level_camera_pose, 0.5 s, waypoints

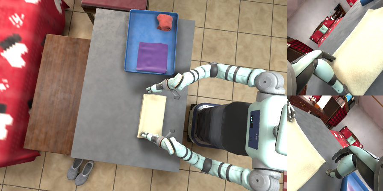R 53 1142 163, -20 98 -2, -97 -20 -9, 31, tips 13 18 104, 18 61 105, 3 61 105. L 37 1212 -102, -11 99 3, 96 11 -25, 81, tips 14 26 96, 18 -85 105, 3 -89 105. Base. Camera 2034, 0 99 12, 100 0 0
R513785291480598498403480491031t500500500i500500500m500500500 L509803224489599503596511475081t500500500i500500500m500500500 B500500500

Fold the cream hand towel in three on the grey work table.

Rm500501500 L507803225491600502596510475081t499485507i500496498m500499500
